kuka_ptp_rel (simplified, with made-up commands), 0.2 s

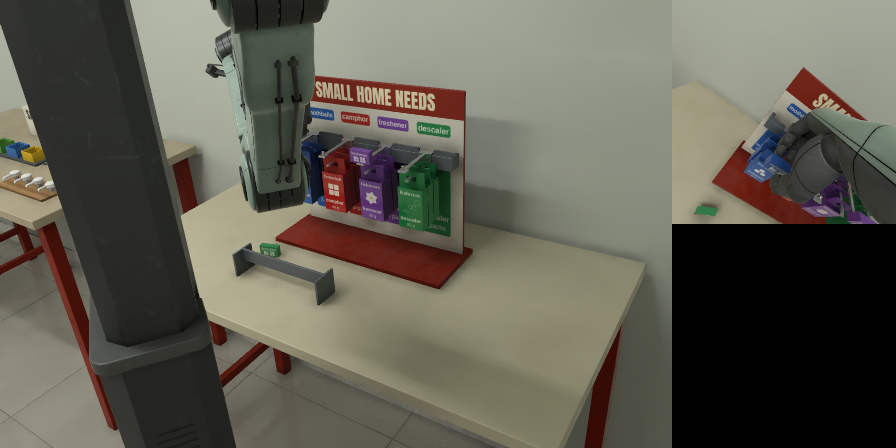R joints -85 30 92 -28 -96 41, 223 629 1048, 0 0 -100, 83 56 0, 32, tips 19 31 148, 31 82 150, 8 82 150, -13 49 79. Torso joints 745. Base. Camera -78 -659 1522, 26 84 -47, 94 -34 -9

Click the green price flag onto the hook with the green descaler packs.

PTP_REL {A1 -0.02, A2 0.19, A3 0.13, A4 -0.03, A5 -0.29, A6 -0.14}
GRIP(32.0)
